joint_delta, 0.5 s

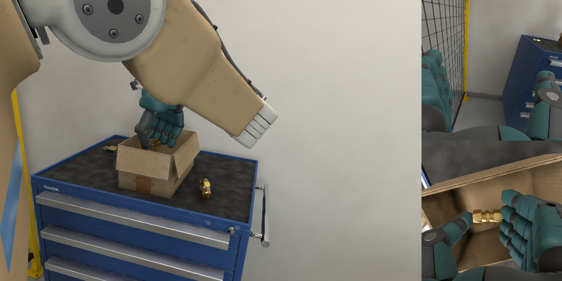R joints 17 60 101 62 -102 74, 485 -484 1104, 15 2 -99, 51 -86 7, 46, tips 0 -45 180, 43 27 186, 14 27 186, -14 27 186, -43 27 186. L joints 4 34 65 131 -58 -6, 563 335 995, 70 -71 -7, -69 -70 18, 156, tips 0 97 180, 43 -93 183, 14 -93 183, -14 -93 183, -43 -93 183. Torso joints 680. Camera -247 -195 1381, 78 -54 -32, -53 -84 11

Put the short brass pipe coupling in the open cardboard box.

R481413447400538442485t500517497i500493498m500493498r500493498l500493498 L500500500501500500500
